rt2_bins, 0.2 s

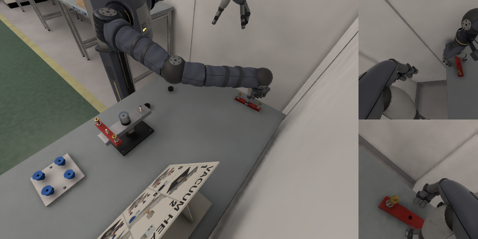R 702 -193 33, 1 0 -100, 42 91 0, 44, tips 14 17 124, 23 76 125, 6 76 125, -10 40 66, -22 39 59. L 523 -84 313, 0 0 -100, -100 0 0, 96, tips 15 12 123, 21 -106 124, 4 -106 125, -13 -107 122, -28 -104 102. Base. Camera 487 -830 587, -12 61 -78, 97 23 3

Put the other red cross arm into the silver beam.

0 128 128 124 128 128 128 139 128 128 128 128 128 128 128 128 128 128 128 128 128 128 128 128 128 128 128 128 128 0 128 128 128 128 128 128 128 128 128 128 128 128 128 128 128 128 128 128
